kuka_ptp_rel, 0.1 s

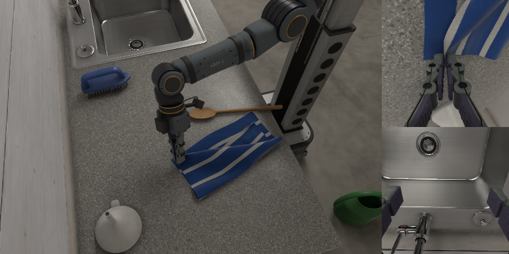R joints 51 0 56 0 -107 0, 641 -216 160, 0 0 -100, 0 100 0, 106. L joints 45 13 40 -15 -79 20, 620 441 37, 3 41 -91, -47 81 35, 2. Torso joints 876. Camera 691 818 765, -15 -53 -84, -96 28 0

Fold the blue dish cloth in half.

R: GRIP(106.0)
L: PTP_REL {A1 -0.42, A2 0.13, A3 0.88, A4 0.19, A5 -0.45, A6 -0.16}
L: GRIP(5.2)
